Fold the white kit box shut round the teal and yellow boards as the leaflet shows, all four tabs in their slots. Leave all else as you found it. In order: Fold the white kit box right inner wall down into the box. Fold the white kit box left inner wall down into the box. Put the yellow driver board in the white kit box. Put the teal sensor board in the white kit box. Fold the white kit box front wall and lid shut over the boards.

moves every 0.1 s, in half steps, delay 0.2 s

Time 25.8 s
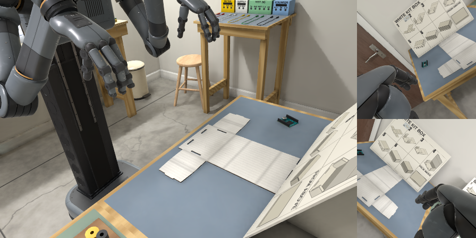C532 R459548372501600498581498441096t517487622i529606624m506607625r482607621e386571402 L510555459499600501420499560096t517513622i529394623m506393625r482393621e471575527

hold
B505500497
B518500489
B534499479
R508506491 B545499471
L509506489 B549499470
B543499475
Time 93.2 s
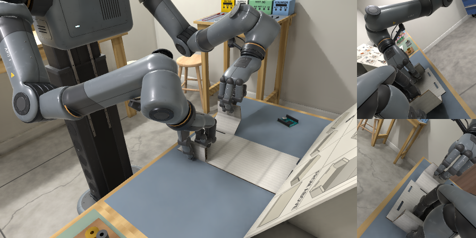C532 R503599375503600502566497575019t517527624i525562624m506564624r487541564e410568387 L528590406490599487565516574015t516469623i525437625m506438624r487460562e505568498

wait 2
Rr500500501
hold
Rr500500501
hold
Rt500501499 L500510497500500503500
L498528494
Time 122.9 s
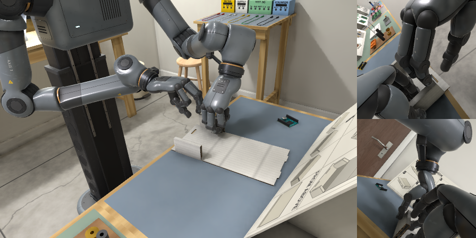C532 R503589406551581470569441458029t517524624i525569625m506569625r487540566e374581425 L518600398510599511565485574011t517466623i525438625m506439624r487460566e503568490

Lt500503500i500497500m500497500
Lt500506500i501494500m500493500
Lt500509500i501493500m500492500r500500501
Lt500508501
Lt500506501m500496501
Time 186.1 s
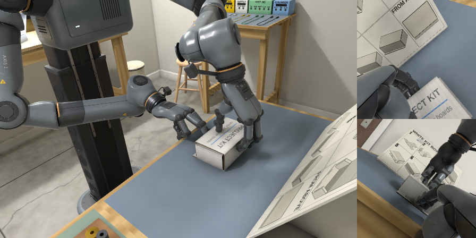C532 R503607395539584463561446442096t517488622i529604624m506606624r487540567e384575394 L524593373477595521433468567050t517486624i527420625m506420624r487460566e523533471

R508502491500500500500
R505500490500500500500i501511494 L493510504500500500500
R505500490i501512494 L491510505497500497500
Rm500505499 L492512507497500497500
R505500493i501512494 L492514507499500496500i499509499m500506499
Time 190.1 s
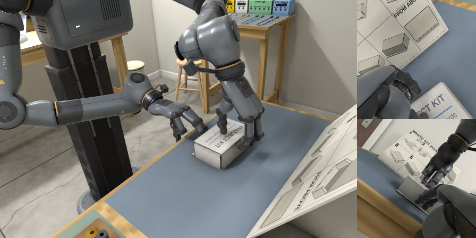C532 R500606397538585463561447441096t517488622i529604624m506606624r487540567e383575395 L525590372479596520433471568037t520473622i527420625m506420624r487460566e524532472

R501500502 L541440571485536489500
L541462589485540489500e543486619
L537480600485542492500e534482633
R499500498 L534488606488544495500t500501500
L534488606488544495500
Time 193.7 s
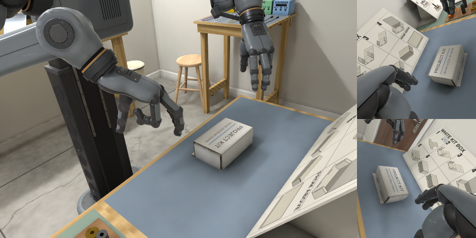C532 R481569356502600499599498490096t517488622i529604624m506606625r487540567e368539363 L543573413499600505487495599096t516512622i529395624m506395625r487460566e534519526

hold
hold
hold
hold
hold
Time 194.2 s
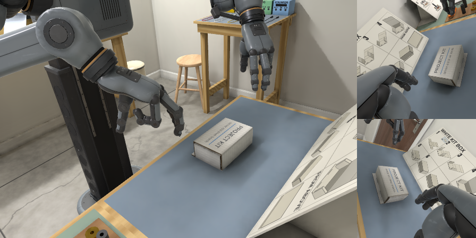C532 R481569356502600499599498490096t517488622i529604624m506606625r487540567e368539363 L543573413499600505487495599096t516512622i529395624m506395625r487460566e534519526

hold
hold
hold
hold
hold
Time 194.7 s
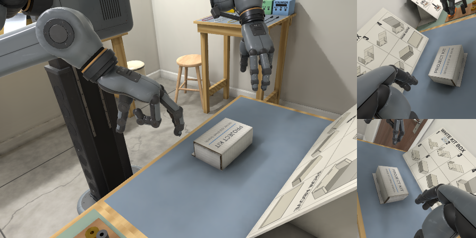C532 R481569356502600499599498490096t517488622i529604624m506606625r487540567e368539363 L543573413499600505487495599096t516512622i529395624m506395625r487460566e534519526

done
